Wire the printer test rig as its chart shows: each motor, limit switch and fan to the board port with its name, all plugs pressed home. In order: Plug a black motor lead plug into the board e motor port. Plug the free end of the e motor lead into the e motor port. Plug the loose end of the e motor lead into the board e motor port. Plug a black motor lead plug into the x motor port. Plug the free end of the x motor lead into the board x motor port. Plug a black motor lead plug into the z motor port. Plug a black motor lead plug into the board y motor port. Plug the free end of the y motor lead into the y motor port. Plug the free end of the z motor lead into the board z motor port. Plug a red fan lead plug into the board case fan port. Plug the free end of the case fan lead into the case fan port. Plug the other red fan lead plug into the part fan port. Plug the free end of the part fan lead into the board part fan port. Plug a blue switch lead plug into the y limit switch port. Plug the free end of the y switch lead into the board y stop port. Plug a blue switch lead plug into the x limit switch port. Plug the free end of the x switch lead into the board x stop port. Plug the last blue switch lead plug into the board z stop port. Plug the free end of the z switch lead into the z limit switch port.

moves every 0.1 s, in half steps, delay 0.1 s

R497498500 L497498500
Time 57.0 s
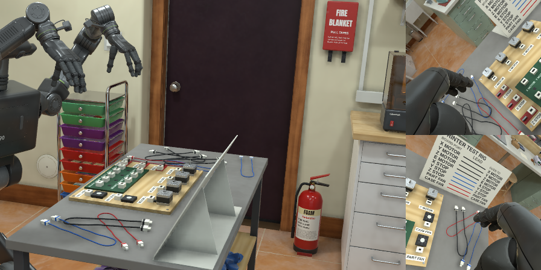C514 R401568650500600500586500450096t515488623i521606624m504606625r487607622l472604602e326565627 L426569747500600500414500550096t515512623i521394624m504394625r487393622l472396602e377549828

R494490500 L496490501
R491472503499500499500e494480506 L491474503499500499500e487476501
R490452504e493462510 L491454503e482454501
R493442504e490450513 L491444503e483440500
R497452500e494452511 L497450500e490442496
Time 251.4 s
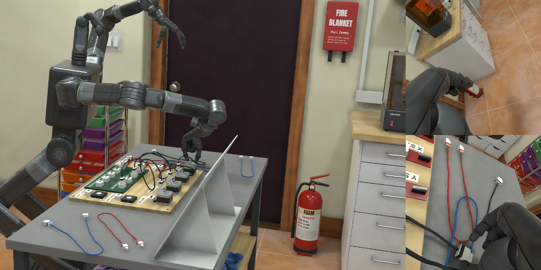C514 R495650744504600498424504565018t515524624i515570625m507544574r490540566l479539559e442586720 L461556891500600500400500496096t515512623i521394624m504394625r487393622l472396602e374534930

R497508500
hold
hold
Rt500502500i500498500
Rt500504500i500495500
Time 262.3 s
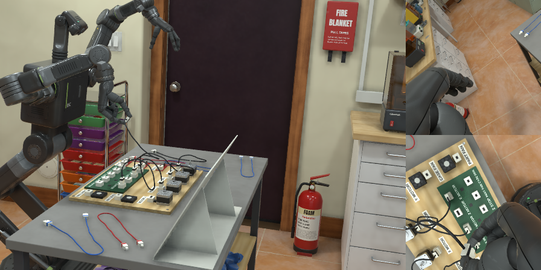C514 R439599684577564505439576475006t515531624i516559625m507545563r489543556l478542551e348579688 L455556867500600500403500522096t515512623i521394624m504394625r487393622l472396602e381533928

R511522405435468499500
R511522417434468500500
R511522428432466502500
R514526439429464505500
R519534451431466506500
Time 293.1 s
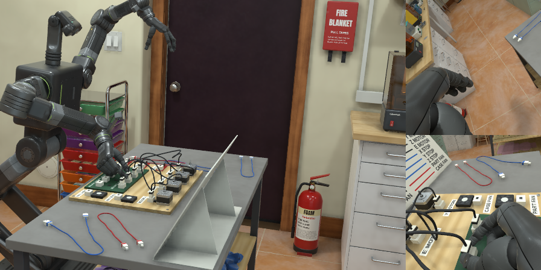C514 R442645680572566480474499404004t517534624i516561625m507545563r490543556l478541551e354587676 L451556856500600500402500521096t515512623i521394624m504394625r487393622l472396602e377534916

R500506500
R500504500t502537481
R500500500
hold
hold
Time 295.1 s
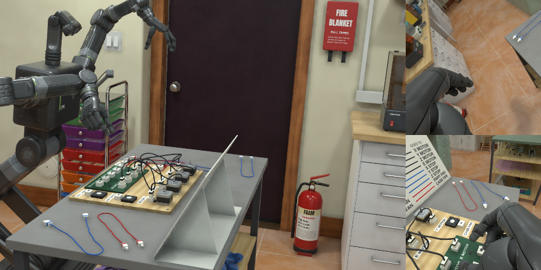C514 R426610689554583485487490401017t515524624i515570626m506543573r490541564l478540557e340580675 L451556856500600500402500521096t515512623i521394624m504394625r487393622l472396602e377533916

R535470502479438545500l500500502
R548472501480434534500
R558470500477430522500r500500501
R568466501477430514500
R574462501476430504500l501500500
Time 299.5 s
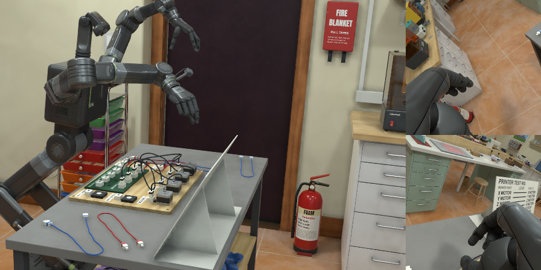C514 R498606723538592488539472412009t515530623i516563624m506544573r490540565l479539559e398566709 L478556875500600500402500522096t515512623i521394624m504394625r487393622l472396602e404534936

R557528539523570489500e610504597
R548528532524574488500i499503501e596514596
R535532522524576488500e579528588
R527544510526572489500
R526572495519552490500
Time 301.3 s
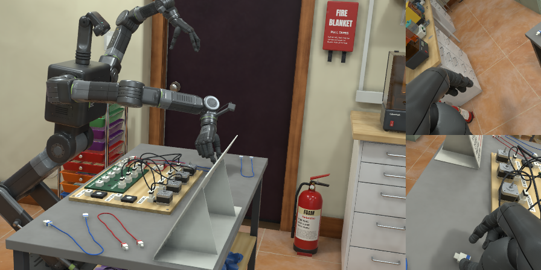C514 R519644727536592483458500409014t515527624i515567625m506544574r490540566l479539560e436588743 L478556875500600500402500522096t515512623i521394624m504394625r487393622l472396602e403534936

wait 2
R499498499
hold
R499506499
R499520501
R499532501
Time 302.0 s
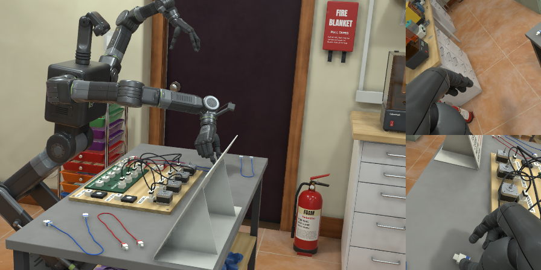C514 R519644726537591483458500409014t515527624i515567625m506544574r490540566l479539560e435588742 L478556875500600500402500522096t515512623i521394624m504394625r487393622l472396602e403534936

R497540500
R499538499500502500500
R499528499
R497516500
hold
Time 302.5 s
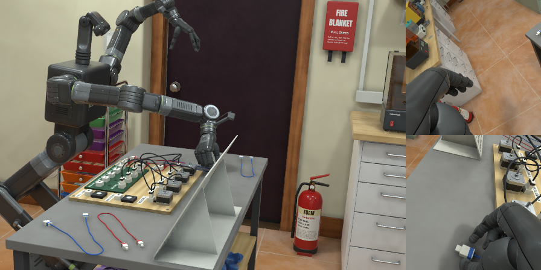C514 R519653727536592483457500410014t515527624i515567625m506544574r490540566l479539560e436594744 L478556875500600500402500522096t515512623i521394624m504394625r487393622l472396602e404534936

hold
Rt499502500i500497500
R499504499t499504500i500495500
hold
Rt499504500i500494500
Rt500504500i501494500
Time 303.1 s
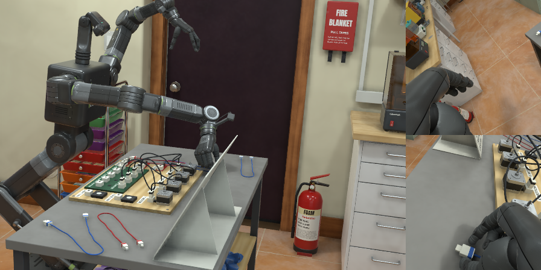C514 R519653726536591482457500410011t515528624i515565626m506544574r490540566l479539560e436594744 L478556875500600500402500522096t515512623i521394624m504394625r487393622l472396602e404534936

Ri501494500
R499504501t500504500i501492499
R493494504500496500500t500504500i501492499
R484484512500492500500t499502499i500495498 L499498499
R467474521501488499500t500507498i501492497m500500499r500500499l500500499
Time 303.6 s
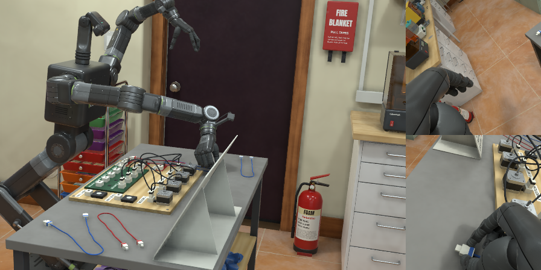C514 R518653727536591482457500410004t516532625i516559626m506544574r490540566l479539560e436593744 L478556875500600500402500522096t515512623i521394624m504394625r487393622l472396602e404534936

R450472532501486499500t501508497m500500497r500500497l501500497
R439478537500486500500t501508498i501494498
R436488537500486500500t501509498i501493498m500500497r500500497
R434494536501488501500t501510497i501491497m500500497r500500497l501500498
R432496533501490501500t502511497i502490497m500500497l500500498
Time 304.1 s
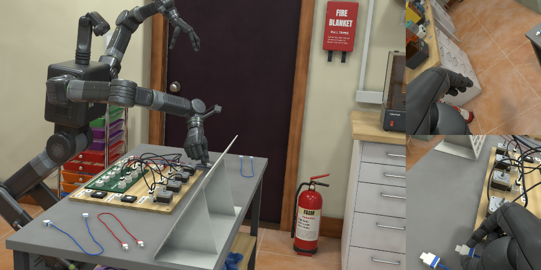C514 R509648734539591486467500406004t515532624i516558626m506544571r490540563l479539557e429586731 L477556875500600500402500522096t515512623i521394624m504394625r487393622l472396602e403534936

R430498531501490501500t501512496i502488496m500500497r500500497l500500498
R427498529500490500500t501512496i502487495m500500497r500500497l500500498
R426502527500492500500m500500497l500501498
R426504524501494501500m500500497r500501497l500501498
R429506521500494503500t502513496i502488496m500500497l500501498
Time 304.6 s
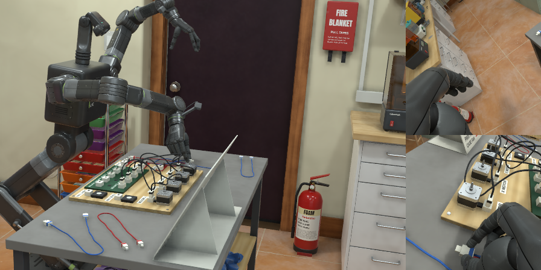C514 R490648743540591490477500403003t515532624i516557625m506544567r491540559l479540554e422583722 L478556875500600500402500522096t515512623i521394624m504394625r487393622l472396602e404534936

R436504520501494501500
R450504515500496500500m500501498r499501499l500501499
R467502509500498500500
R482500504t501509498i501491497r499501499l500501499
Rt501505499i501495499r500501500
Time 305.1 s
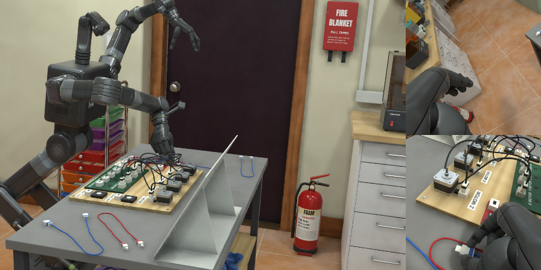C514 R476649748540591492481500402004t515533624i516558626m507545563r490542557l478541552e417583718 L477556875500600500402500522096t515512623i521394624m504394625r487393622l472396602e404534936

Rm500499501r500501501l500500501
R500498500i501494498m500499502
hold
hold
hold
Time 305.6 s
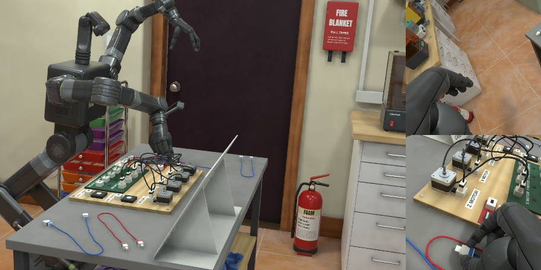C514 R475649748540591492480500402004t515532624i516558626m507544565r490543557l478541552e417583718 L478556875500600500402500522096t515512623i521394624m504394625r487393622l472396602e404534936

R500500500
Rt501506498m500500501r500499501l501499501
hold
hold
R497506500
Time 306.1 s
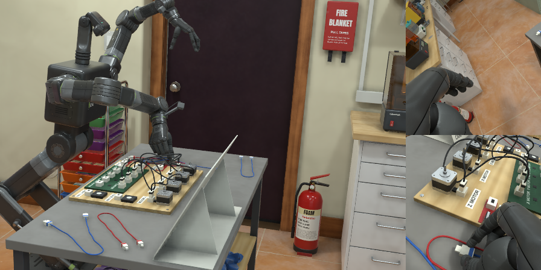C514 R475650748540591492481500402004t515532624i516558626m507544566r490542559l479540553e417583718 L478556875500600500402500522096t515512623i521394624m504394625r487393622l472396602e404534936

R497516500
R497520500
R497516500t501504499i501496499
R497506500500498500500t500501500i500499500
Rt500499500i500501500
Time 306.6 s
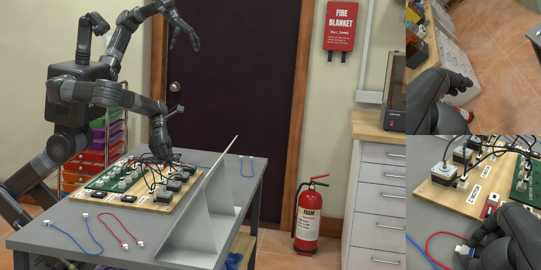C514 R475653748540591492481500402004t516532624i516558626m507544566r490542559l479540553e418585718 L478556875500600500402500522096t515512623i521394624m504394625r487393622l472396602e404534936

Rt500498500i500501500
Rt500498500i500502500
Rt499497500i499503500
Rt500493500i499509500m500500501r500500501l500500501
Rt499491500i498511499m500499503r500500503
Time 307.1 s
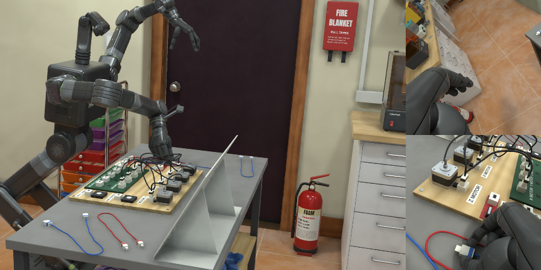C514 R475653748540591492482500402007t516530624i516559625m507544566r490542559l479540553e418585718 L477556875500600500402500522096t515512623i521394624m504394625r487393622l472396602e404534936

Rt499491501i499512500m500499505r500500504l500500502
Rt499493501i499509500m500499505
Rt499498501m500500506r500499505l501499505
Rt499505500i500496500m500500503r500499503
R499500501500500503500t500510498i501489498m500500499r500499500l500499501
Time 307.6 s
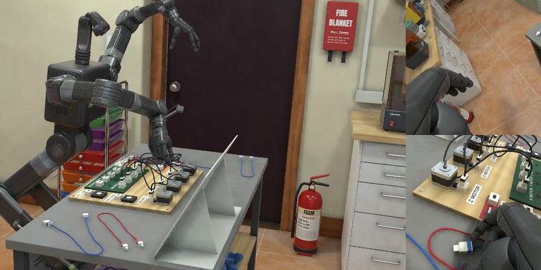C514 R475653748540591492481500402019t516523624i515572625m507543573r490541564l479540557e418585718 L477556875500600500402500522096t515512623i521394624m504394625r487393622l472396602e404534936

R501490501500490508500t500513497i502486497m500500497r500500497l500500497
R507476504498480516500m500500497l501500497
R518458519498470524500t499495502i499505502m499500502r500500502l500500502
R528446534498464530500r500500502
R539440546498464530500t499491502r500500502
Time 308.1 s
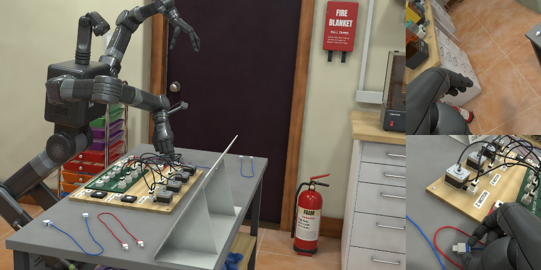C514 R476649750531595496494498400002t516535622i516560623m507543571r490540563l479539556e418582719 L478556875500600500402500522096t515512623i521394624m504394625r487393622l472396602e404534936

R544442552497468525500m500501502r500500502
R549444556498472521500
R550446557498474521500r500500501
R551448559498476518500
R550452557498478516500
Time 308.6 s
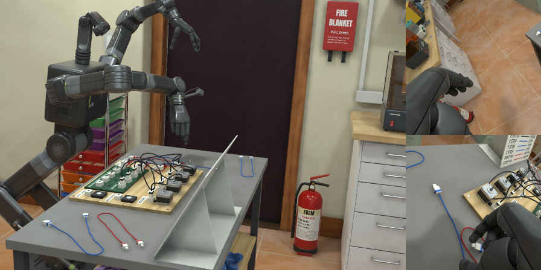C514 R488634765507600500524498403015t515526624i515568626m506544574r490540566l478539559e425573730 L478556875500600500402500522096t515512623i521394624m504394625r487393622l472396602e404534936

R539462546500484511500
R526474530500490506500
R514486514500494503500
hold
hold
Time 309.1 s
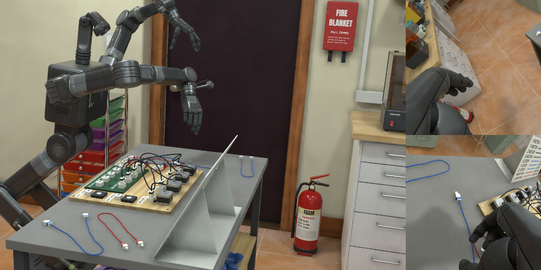C514 R496627774499600499534500406015t515526624i515568626m506544574r490540566l478539559e431570742 L478556875500600500402500522096t515512623i521394624m504394625r487393622l472396602e404534936

R496498499
hold
B497500497
B486502488
B471504475
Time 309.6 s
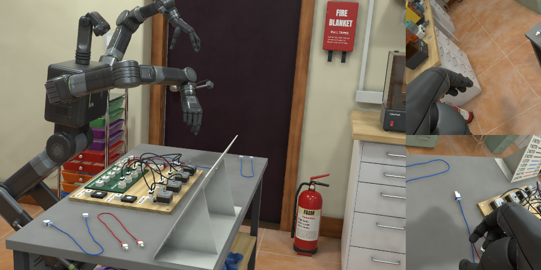C514 R495628773499600500534500406015t515526624i515568626m506544574r490540566l478539559e431570742 L478557875500600500403500523096t515512623i521394624m504394625r487393622l472396602e404534936

B457506462
B446508453
B441509448
B441509448
B446509452
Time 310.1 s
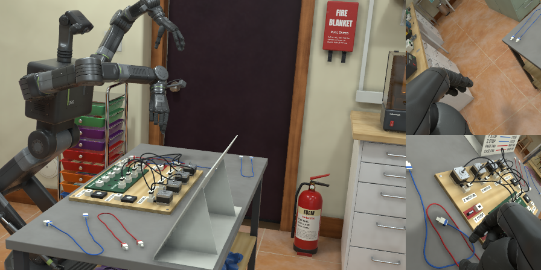C514 R465626765500600500521500402015t515526624i515568626m506544574r490540566l478539559e397570742 L460556868501600500406501535096t515512623i521394624m504394625r487393622l472396602e396534939

B455507460
B467505470
B482502484
hold
hold
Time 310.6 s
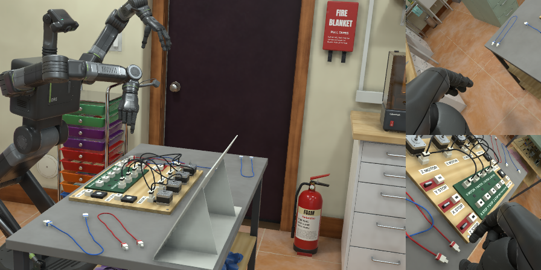C514 R436626761500600500508500400015t515526624i515568626m506544574r490540566l478539559e366571747 L444556864501600499412501547096t515512623i521394624m504394625r487393622l472396602e391534942

hold
hold
hold
hold
hold
